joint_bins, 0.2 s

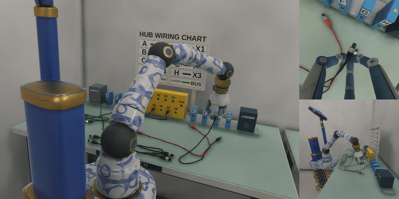R joints -8 40 -39 77 38 64 48, 636 -120 113, 24 10 -97, 10 -99 -7, 7, tips 0 -16 146, 7 8 144, -5 6 143. Torso joints 472. Base. Camera -480 -447 545, 80 51 -31, 55 -83 6

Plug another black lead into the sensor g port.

127 138 128 107 127 130 140 0 128 128 128 128 128 128 129 128 127 128 128 128 128
